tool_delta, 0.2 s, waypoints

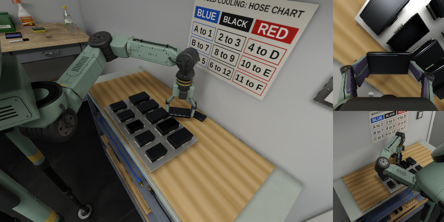R 96 460 540, 1 100 0, -99 1 10, 99. Base. Camera 1392, 5 65 76, 100 -7 0

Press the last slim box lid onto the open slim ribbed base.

R522516498499501467491 B500500500
